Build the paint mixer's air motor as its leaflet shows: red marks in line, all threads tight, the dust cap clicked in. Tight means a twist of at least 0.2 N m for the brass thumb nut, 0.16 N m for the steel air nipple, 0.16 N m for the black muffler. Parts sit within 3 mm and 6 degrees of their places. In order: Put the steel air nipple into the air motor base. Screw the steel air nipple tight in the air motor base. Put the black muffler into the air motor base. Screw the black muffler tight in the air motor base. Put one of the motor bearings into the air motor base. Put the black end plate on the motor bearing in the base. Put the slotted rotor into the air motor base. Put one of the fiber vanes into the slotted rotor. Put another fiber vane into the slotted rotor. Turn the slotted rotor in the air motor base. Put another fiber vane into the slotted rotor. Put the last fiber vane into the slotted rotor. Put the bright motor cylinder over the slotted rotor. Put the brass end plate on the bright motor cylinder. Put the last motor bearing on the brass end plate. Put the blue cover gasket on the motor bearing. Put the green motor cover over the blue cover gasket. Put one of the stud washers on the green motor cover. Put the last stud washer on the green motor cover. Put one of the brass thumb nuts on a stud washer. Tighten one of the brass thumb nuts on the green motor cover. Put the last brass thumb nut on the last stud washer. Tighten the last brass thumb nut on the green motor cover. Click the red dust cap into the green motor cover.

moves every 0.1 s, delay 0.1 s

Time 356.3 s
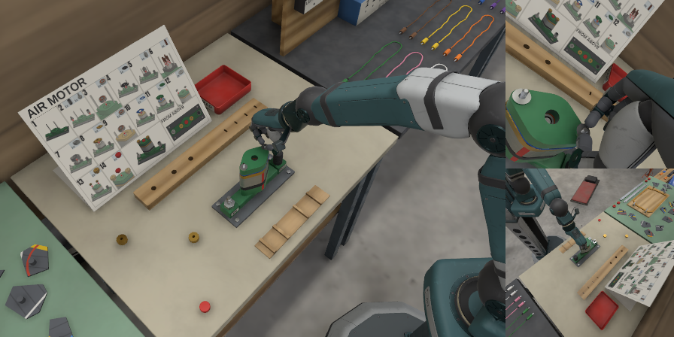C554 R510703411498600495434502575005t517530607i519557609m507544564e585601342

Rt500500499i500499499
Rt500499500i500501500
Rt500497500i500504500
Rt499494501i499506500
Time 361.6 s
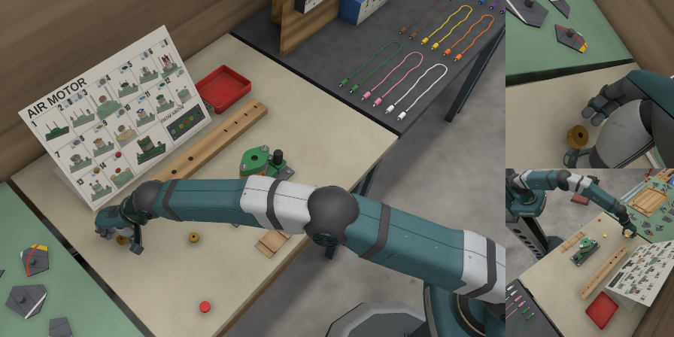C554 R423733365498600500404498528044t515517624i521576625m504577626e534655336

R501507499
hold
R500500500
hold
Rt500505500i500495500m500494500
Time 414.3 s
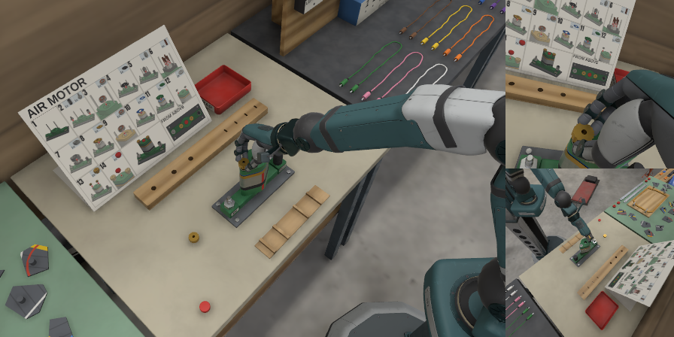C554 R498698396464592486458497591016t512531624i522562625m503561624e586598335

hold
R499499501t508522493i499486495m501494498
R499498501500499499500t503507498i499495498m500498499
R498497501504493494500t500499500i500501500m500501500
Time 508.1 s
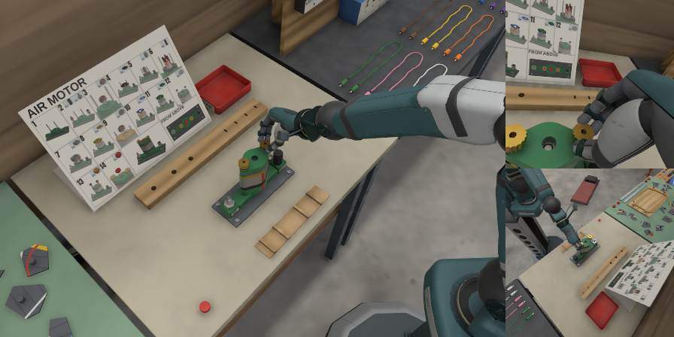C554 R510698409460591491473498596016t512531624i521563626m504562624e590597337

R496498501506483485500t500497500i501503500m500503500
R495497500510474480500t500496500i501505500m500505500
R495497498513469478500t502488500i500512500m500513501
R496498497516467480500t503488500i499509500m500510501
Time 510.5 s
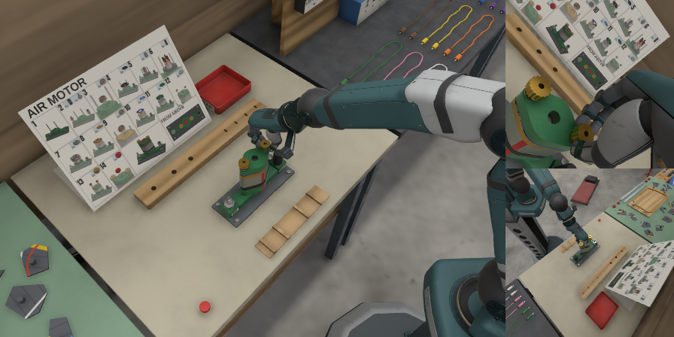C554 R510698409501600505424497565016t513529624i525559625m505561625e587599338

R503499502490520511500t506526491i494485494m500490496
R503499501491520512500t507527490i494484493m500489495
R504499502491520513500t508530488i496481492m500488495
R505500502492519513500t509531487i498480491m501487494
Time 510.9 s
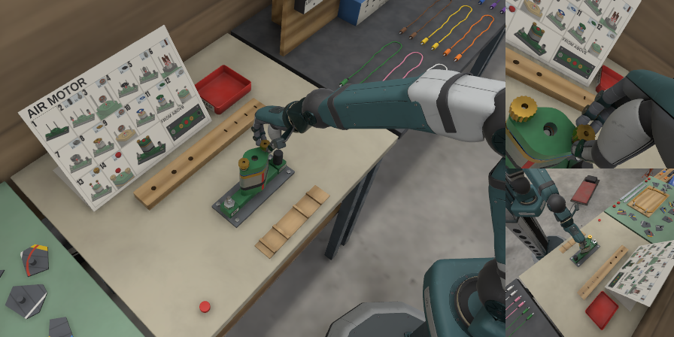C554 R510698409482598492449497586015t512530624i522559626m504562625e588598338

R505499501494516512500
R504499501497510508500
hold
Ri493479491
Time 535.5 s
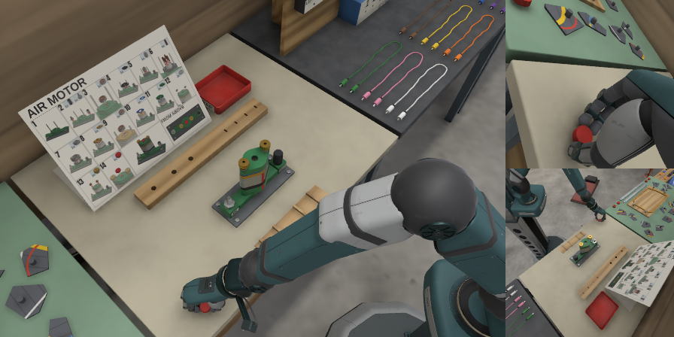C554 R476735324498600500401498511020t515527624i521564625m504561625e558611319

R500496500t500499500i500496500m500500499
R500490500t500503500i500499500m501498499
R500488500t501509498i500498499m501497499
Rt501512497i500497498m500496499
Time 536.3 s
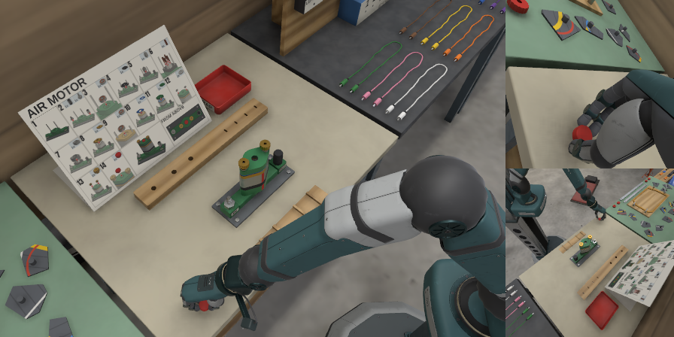C554 R476731324498600500401498511016t516529624i522561625m504560626e560610319

R506487514500503500500
R510479526500506500500
R514473538500508500500
R514472545500510500500
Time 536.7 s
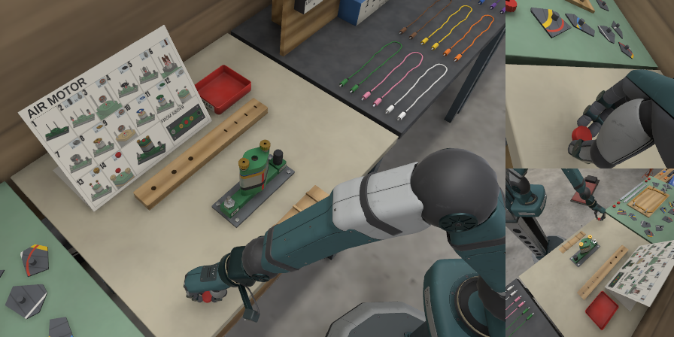C554 R478727329498600500401498515016t516529624i521560625m504559626e564607320

R514473548500510500500
R515474549500510500500t500512497i500494498
R519472550501511500500t500513497i500493498
R521471550501511500500t500514496i500492497
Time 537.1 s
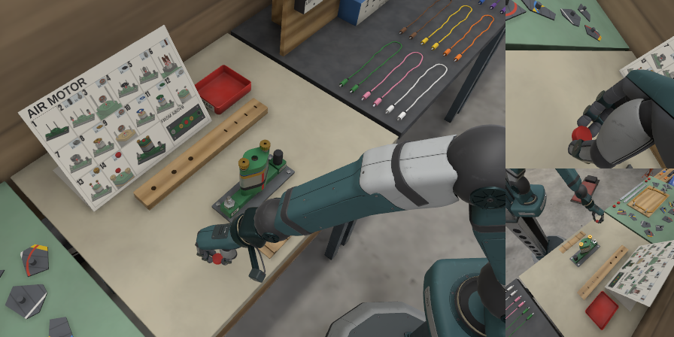C554 R484715347498600500404498529016t516529624i521560625m504559626e574601325

R520471550501511500500
R517472550501511500500m500494497
R516471550501511500500
R517470550501510500500
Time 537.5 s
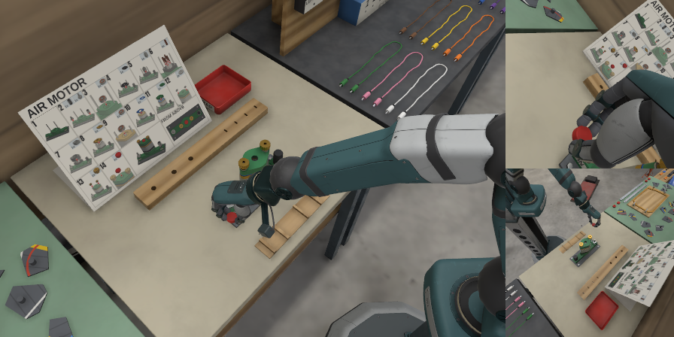C554 R491704366497600501410497543015t515529624i521560625m504560626e583597327

R517471550501510500500
R517478550500510500500
R516487549500510500500
R515496544500509500500
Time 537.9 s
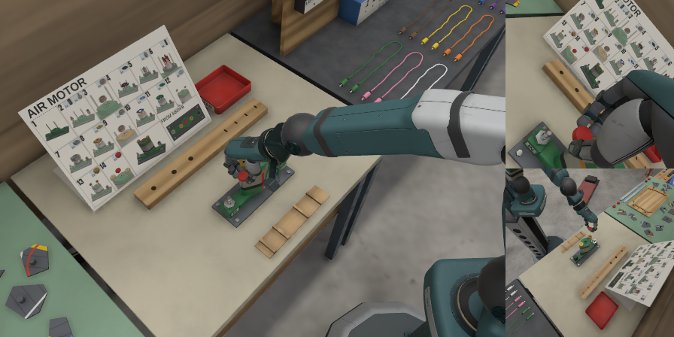C554 R498692386497600502417496556015t515529624i521560625m503559625e588596330

R513504536501507500500
R510510525501504500500
R506512514501502500500t500512497i499494498m501495498
R503513507t500509498i499496499m501496499
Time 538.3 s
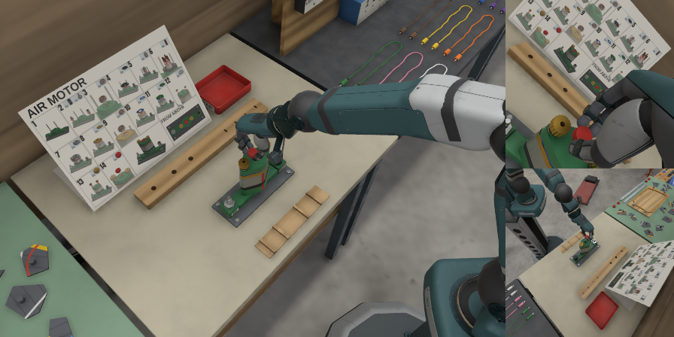C554 R502693400497600502423496564015t515529624i521560625m503559625e587598335

R502512503
R501509501
R501505500i500495498
hold
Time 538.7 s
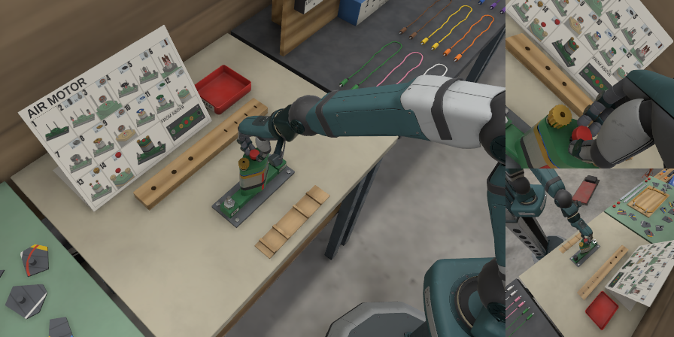C554 R503698402497600503424496564016t515529624i521561625m504560626e586599337

hold
R500501501
hold
R500502501
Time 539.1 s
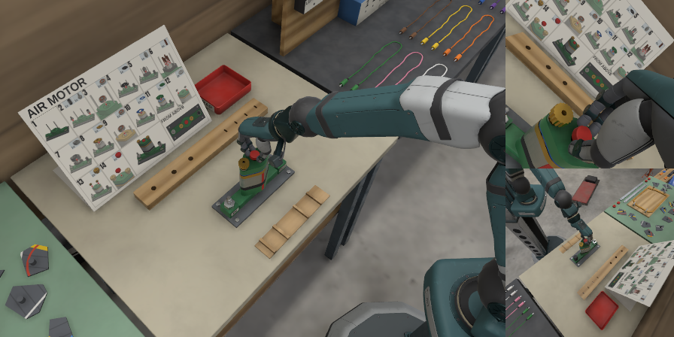C554 R503698402497600503424496564016t515529624i521560625m504560626e585599337

R501503501
R500503501
R499502501
R499501500
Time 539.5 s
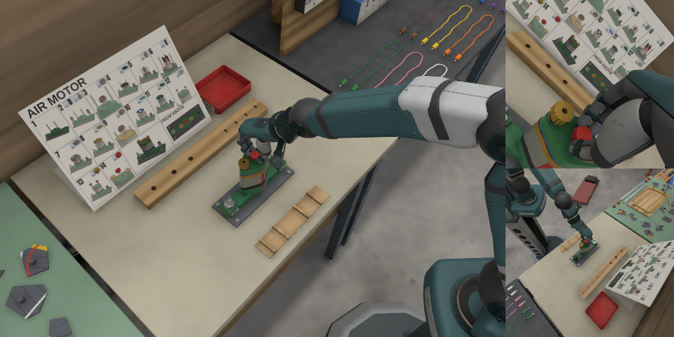C554 R503699402497600503424496564016t515529624i521560625m504560626e585599337

R500502500
hold
Rt500511497m500495498
Ri500497499
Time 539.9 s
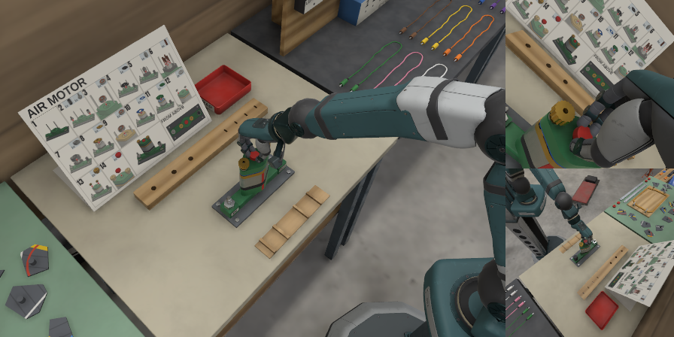C554 R503700402497600503424496564010t515533624i521558624m504558625e585599337

hold
hold
R500500500t500507498i499497499m501496498
R500499499
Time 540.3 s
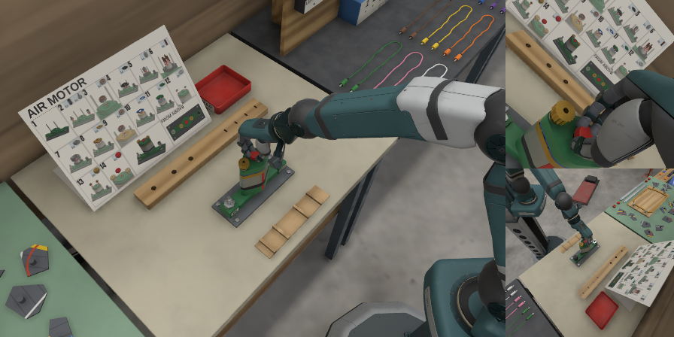C554 R503700402497600503424496564009t516533623i521557624m504558625e585599337

R499500499
R499501499
R500502500
hold
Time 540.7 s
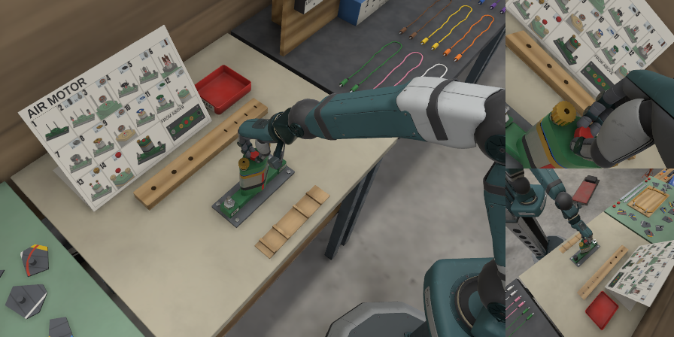C554 R503700402497600503424496564009t516533623i521557624m504558625e585599337

R500502501
Rt500509498i500496499m500495498
Rt500507498
R499502500t500509498
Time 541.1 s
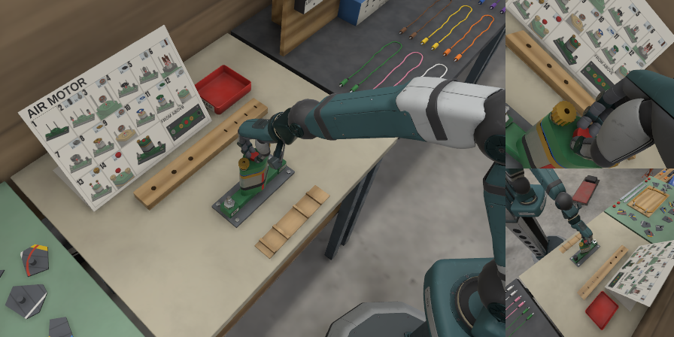C554 R503700402497600503424496564009t516533623i521557624m504558625e584600338

Rt500510497i499495499m501494498
hold
hold
Rt499510497i500495498
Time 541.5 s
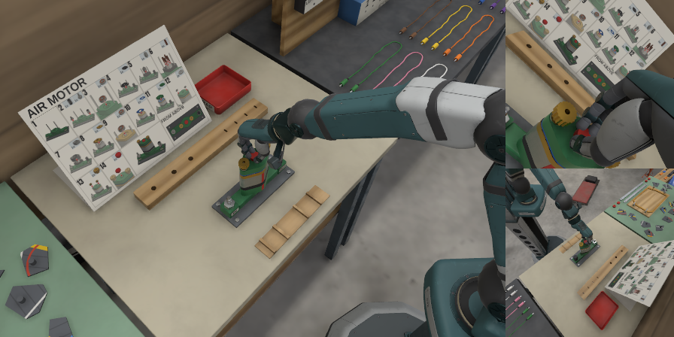C554 R503700402497600503424496564007t517534623i521555624m504558626e584600338

hold
hold
R501502501
hold
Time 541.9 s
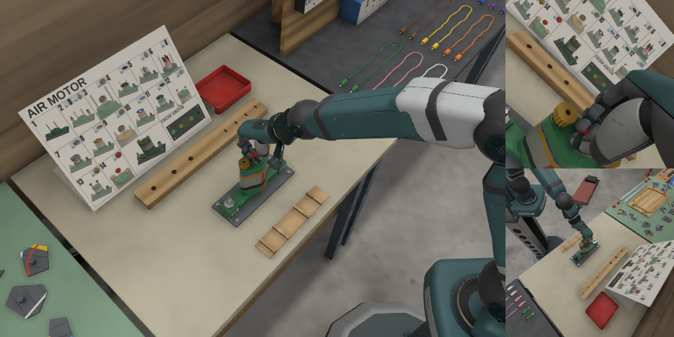C554 R503700402497600503424496564004t519536623i521553623m504558626e584600338

Rm500494498
hold
hold
hold
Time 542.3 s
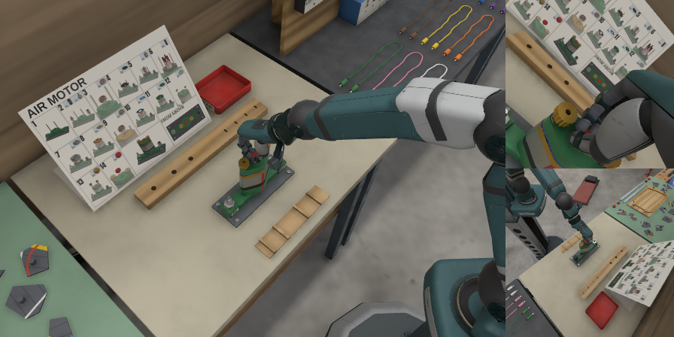C554 R503700402497600503424496564003t520537623i521553623m504558626e584600337

Rt496508498
hold
Rt496506498i500499500m501495498
Rt496498500i500507501m500502499
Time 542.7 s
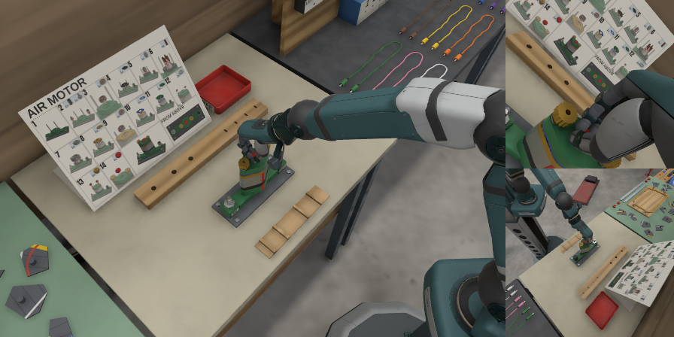C554 R503700402497600503424496564002t520538623i521553623m504558626e584600337

Rt495487501i500516502m500511499
Rt495484501i500518502m500511499
Rt496486501i500513501m500511500
hold
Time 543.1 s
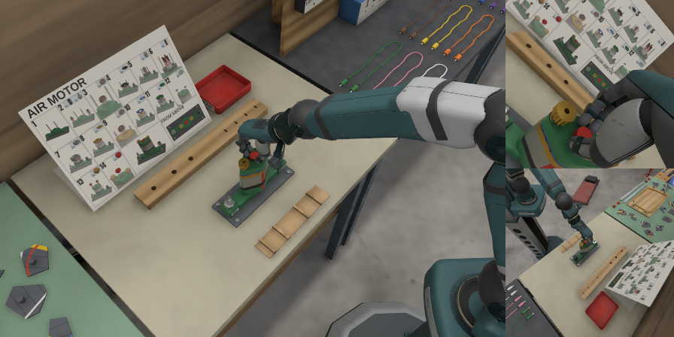C554 R503700402497600503424496564021t517529624i521566625m504566625e584600338

hold
hold
R500499500500500500500
R501491500499501499500t500501500
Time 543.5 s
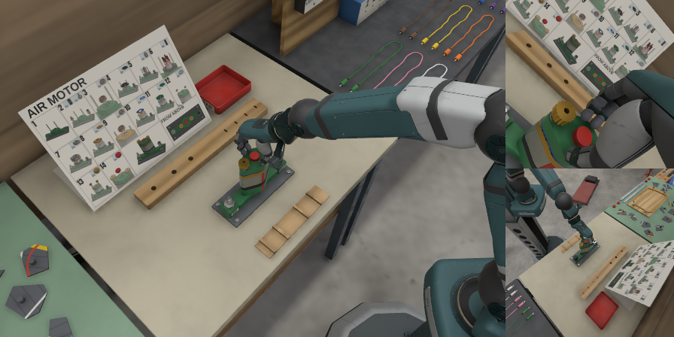C554 R503700402497600503424496564036t515521624i521572625m504572625e584600338

R502486500
R502489500
hold
hold
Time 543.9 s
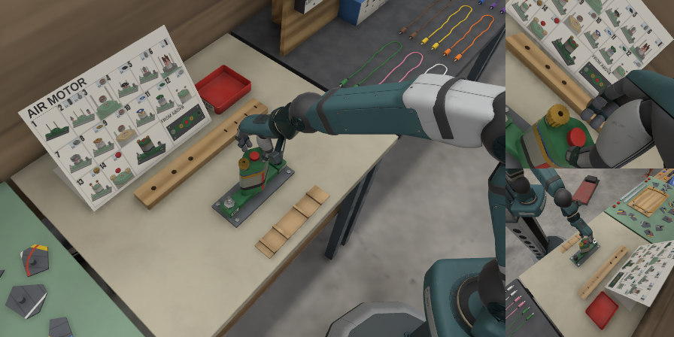C554 R504696402498600502424498565036t515521624i521572625m504572625e586599336

hold
hold
Rt500504500i500495500m500495500
hold
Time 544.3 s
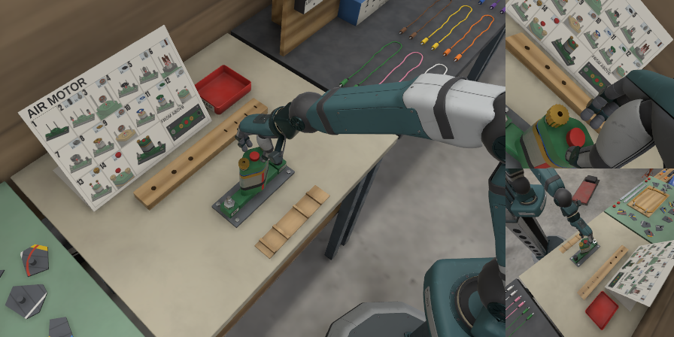C554 R504696402498600502424498565036t515521624i521572625m504572625e586599336

Rt500504500m500495500
Rt500504500i500495500m500495500
Rm500495500
Rt500503500i500495500m500495500
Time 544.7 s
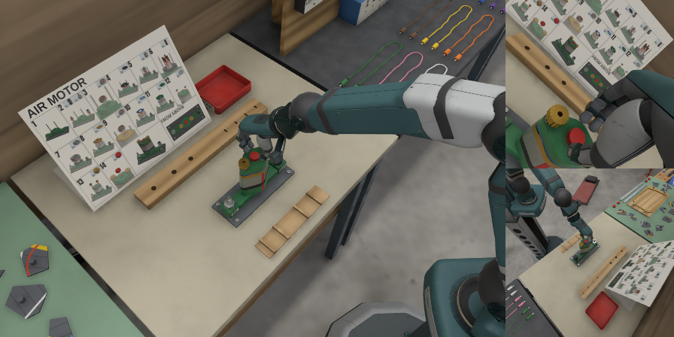C554 R504696402498600502424498565026t515526624i521567625m504567625e586599336

Rt500504500i500495500m500495500
Ri500495500m500495500
Rt500504500i500495500m500495500
Rt500504500i500495500m500494500
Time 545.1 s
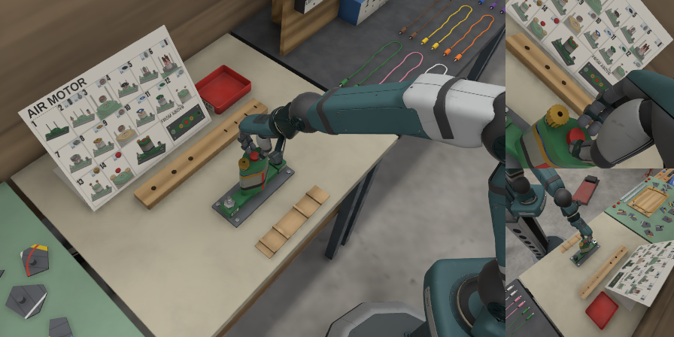C554 R504696402498600502424498565015t516530624i521561625m504560625e586599336

Rt500504500i500495500m500494500
Rt499504500i500495500m500494500
Rt499504500i500494500m500495500
Rt500504500
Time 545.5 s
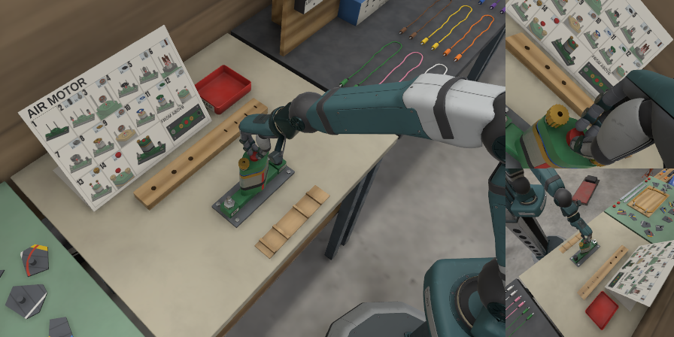C554 R504696402498600502424498565005t516534624i521555626m504553626e586599336

Rt500505500
Rt500505500
R500501500t500505500
R500504500t500503499i499497499m500499499
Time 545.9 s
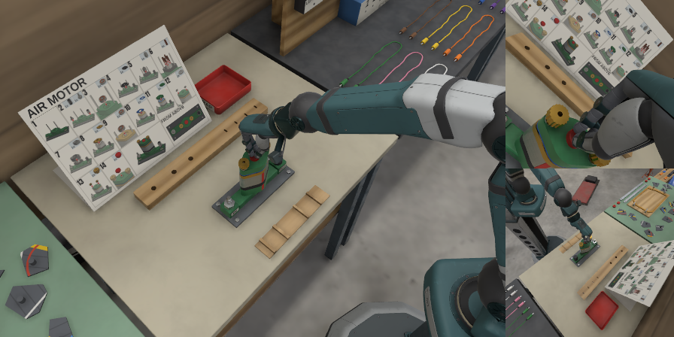C554 R504696402498600502424498565000t515539624i521551626m504550626e586599336

R500507500t502514495i499490496m501495497
R500507500t503522490i498484493m501493496
R500506500t504531484i497477488m501488494
R499508500t504526487i497482491m501491496
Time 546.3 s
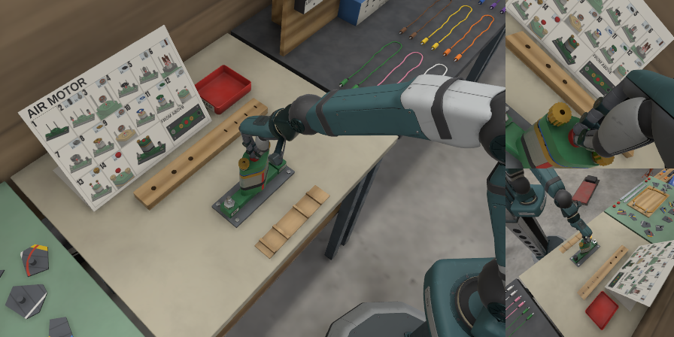C554 R504698402498600502424497565000t515541624i522549625m504548624e586599337

R499509501t504525488i496485492m500495497
Ri497485492
Rt504527487i497484491m498495496
Rt504527486i497483491m500494496
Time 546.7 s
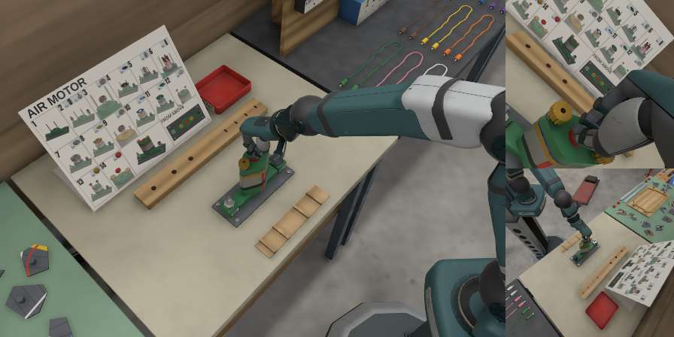C554 R504698402498600502424497565000t515542623i522548625m505546623e585599337

Rt504528486i497482491
R499504501t504526487i497484491m500496497
R499495501t503514494i499493496m500502500
R501485499t501495500i500508500m500511501
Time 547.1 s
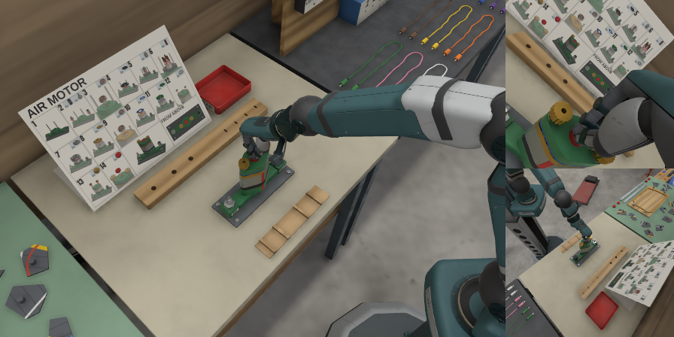C554 R504698402498600502424497565000t514543623i522548625m505546623e585599337

R506476495t501484502i499516501m500515502
R514471488500500500500t500486502i500511501m500514502
R520469481t500478501i499520500m500517501
R525467476t500492500i499508500m500509501
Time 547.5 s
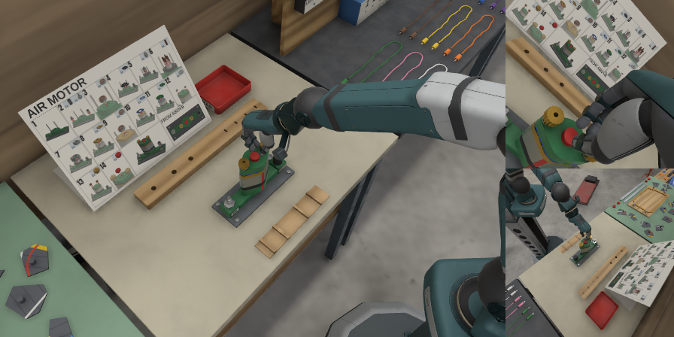C554 R506690400498600502424497565012t515533624i522561625m504560625e591596332

R527466474t500484500i499517500m500517500
R524469476t500495500i500505500m500506500
R519476481t500485500i500515500m500515500
R512484488t500481500i500518500m500518500
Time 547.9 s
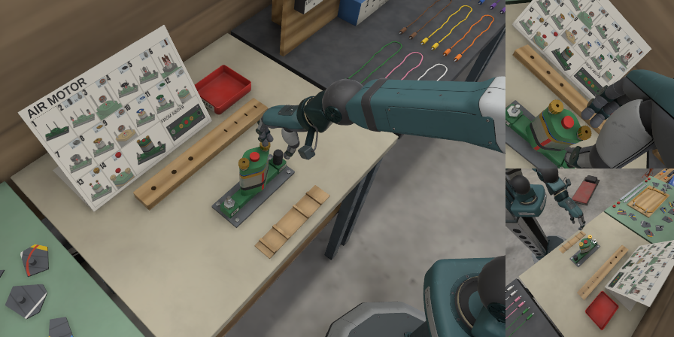C554 R517677390497600502424497565043t515518625i521576626m504576625e604591320

R506492494
hold
hold
R499501500500500500500
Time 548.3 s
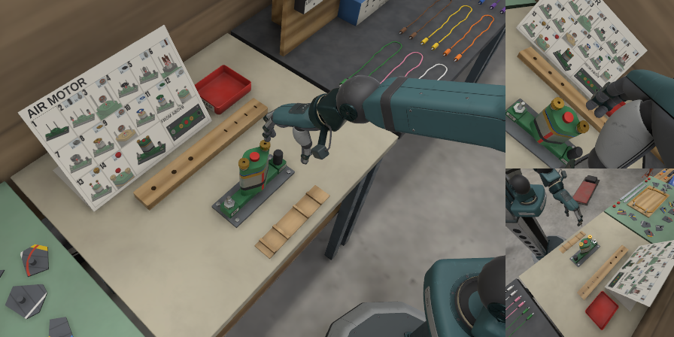C554 R520672387498600501424498565078t515500625i521594626m504593625e609591316

hold
R500500500
R495504502501498499500t500504500i500496500m500496500
R484513505502494498500
